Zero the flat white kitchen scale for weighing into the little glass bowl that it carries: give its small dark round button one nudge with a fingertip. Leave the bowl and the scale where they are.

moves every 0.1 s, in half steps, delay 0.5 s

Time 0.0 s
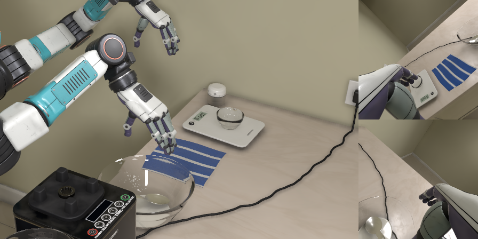C531 R493687534500600500590500457093t515490622i521603619m504605623r487605619l472601598e418665486 L489683653500600500410500543093t515510622i521397619m504395623r487394619l472398598e422693700

hold
Lt507496501i500497499m500499500
Lt534477501i501491496m500490498r500496499
Lt556447489i503477487m500481494r498486493l497496497
Lt550423469i505471479m500466482r497476485l494491493
Lt513415455i504475479m500470481r496471477l491485487
Lt485438463r497479481l492486485
Lt478467481i501497497m501491492r498494494l496495494
Lt489490495i499505505r499499499l498498498
Lt495505505i493527521m499517513r500506506l499502502
Lt492521511i491556527m499565522r502545522l500515511
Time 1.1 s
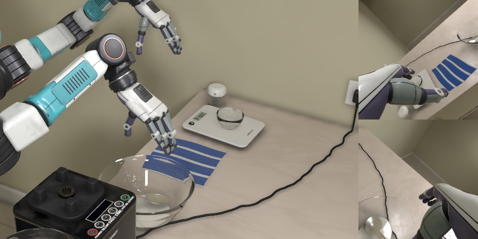C531 R493687534500600500591500457093t515490622i521603619m504605623r487605619l472601598e418665486 L489683653500600500410500543062t579445603i525369602m504366611r485375609l467392594e422693700

Lt482534510i494574518m501595501r506588507l509557516
Lt472543500i498557505m503584471r508592475l517576495
Lt474535495i500529497m500546467r506557464l516563474
Lt483521494i500507498m500516480l514528475
Lt492509498i500503499m501504492r501505492l507507488
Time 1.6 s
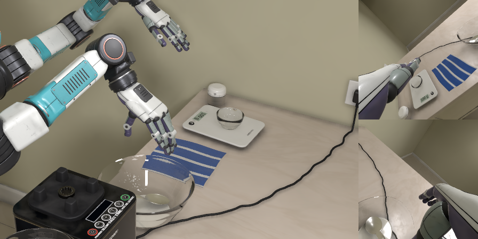C531 R493687534500600500591500457093t515490622i521603619m504605623r487605619l472601598e418665486 L489683653500600500410500543015t557402581i522379610m504365610r483366601l461383586e422693700

Lt497502498r500502493l502502494
L513508498499500499500t498502499
L532520496496500496500t498502498i500503499l500501496
L551536494493500493500i500503499
L564548492490500490500
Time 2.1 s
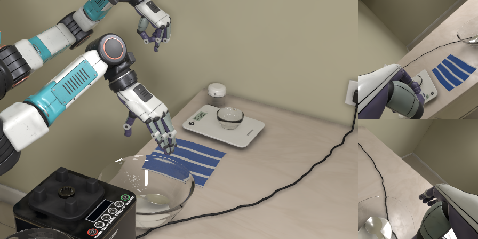C531 R493687534500600500591500457093t515490622i521603619m504605623r487605619l472601598e418665486 L489683653500600500410500543000t525452583i517445621m506463589r491467584l479466576e422693700

R497498500 L566558492490500487500
L564566492490500487500i500501500
L554574494490500487500
L547580495490500487500
L538584495490500487500
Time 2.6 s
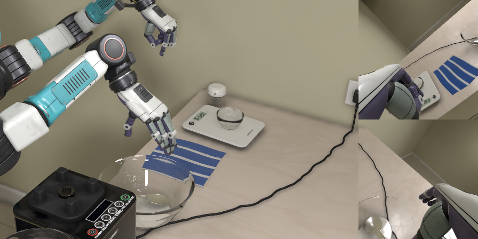C531 R493687534500600500591500457093t515490622i521603619m504605623r487605619l472601598e418665486 L498689651504600496410505543000t522455580i518450619m506464587r491468578l480468571e422694700

L527586498487498487500t499500500e477538503
R499498501 L518588501487498487500e476542502
L513586501490500487500
L507574501493500490500
R499498501 L501556501493500493500
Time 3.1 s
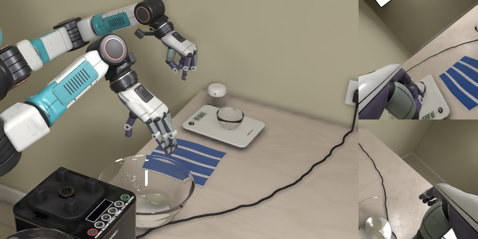C531 R493687534500600500590500457093t515490622i521603619m504605623r487605619l472601598e417665486 L515709649514598487411518542000t522455580i518451619m506464586r491468578l480468571e419698700

L497532503
L499512499
L500502494
R499500499
R499500501 L500498500
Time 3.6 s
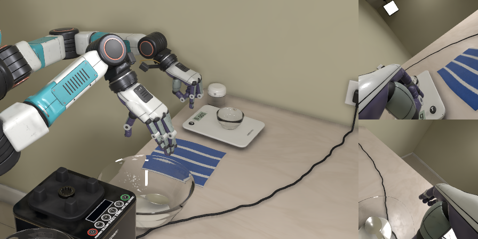C531 R493687534500600500591500458093t515490622i521603619m504605623r487605619l472601598e418665486 L519731649523595479413530539000t522455580i518451619m506464586r491468578l480468571e412706701

hold
L501502499
L500512500
L501522501
L503526503
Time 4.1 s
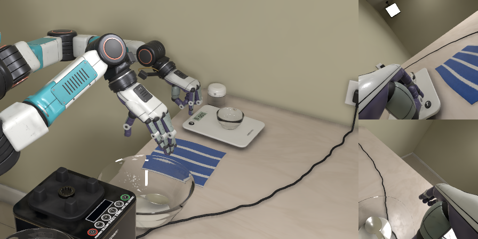C531 R493687534500600500590500457093t515490622i521603619m504605623r487605619l472601598e417665486 L519734649524594477414532539000t522455580i518451619m506464586r491468578l480468571e412707701

L501522501
L500518500
L500516500
L500514500
L500508500e499496501
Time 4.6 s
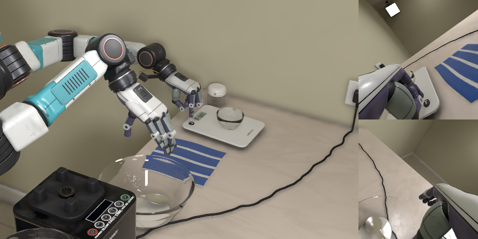C531 R493687534500600500591500457093t515490622i521603619m504605623r487605619l472601598e417665486 L519738649524594477414532539000t522455580i518451619m506464586r491468578l480468571e412707701

L499508501i500499500e499496501
L499504501500500500500e499496501
L499484501
L500456500
R499498499 L499424499i500502499
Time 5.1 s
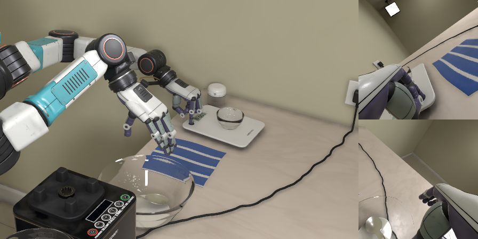C531 R493687534500600500591500457093t515490622i521603619m504605623r487605619l472601598e417665486 L520742649524594477414532539000t522455580i518451619m506464586r491468578l480468571e412707701

L499408499
L499410499
L500422500i500501500
R499498501 L499438501
R497498503 L496452501
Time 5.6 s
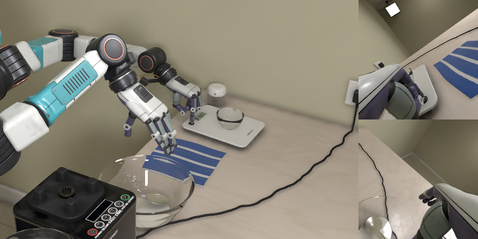C531 R493687534500600500591500457093t515490622i521603619m504605623r487605619l472601598e418665486 L520736649524594477414532539000t522455580i518450619m506464586r491468578l480468571e413706701

L494468503
R499500499 L500482497i500499501
R500500497 L504490496
R500500497 L503496497i500498501
hold
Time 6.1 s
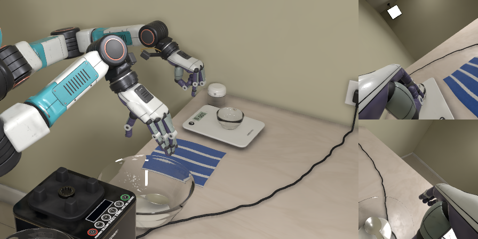C531 R493687534500600500591500458093t515490622i521603619m504605623r487605619l472601598e418665486 L520715649525594477414532539000t522455580i518452618m506464586r491468578l480468571e416704700

hold
L500500500
L500500503e499494501
R499498501
R499498499
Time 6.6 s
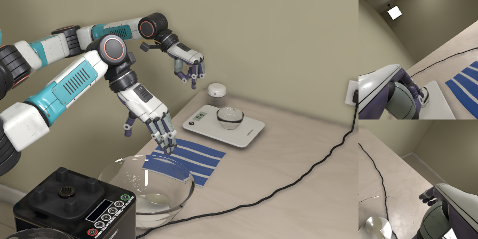C531 R493687534500600500590500457093t515490622i521603619m504605623r487605619l472601598e417665486 L520712649524594477414532540000t522455580i518450619m506464586r491468578l480468571e417703700

hold
hold
hold
hold
hold
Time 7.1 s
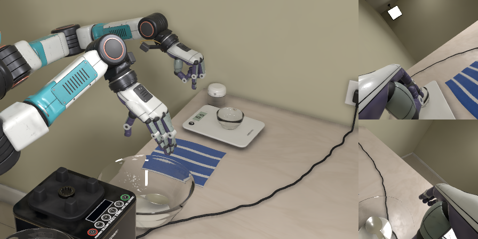C531 R493687534500600500591500458093t515490622i521603619m504605623r487605619l472601598e417665486 L520712649524594477414532539000t522455580i518450619m506464586r491468578l480468571e417702700

hold
R497498500
hold
L499498501
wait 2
R500500500
L499500499
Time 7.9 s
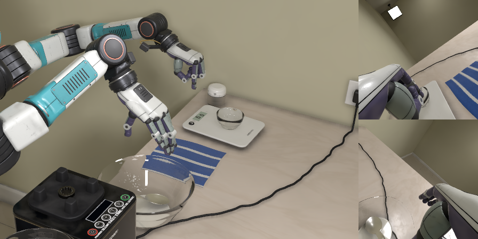C531 R493687534500600500591500458093t515490622i521603619m504605623r487605619l472601598e417665486 L520712649524594477414532539000t522455580i518450619m506464586r491468578l480468571e417702700

hold
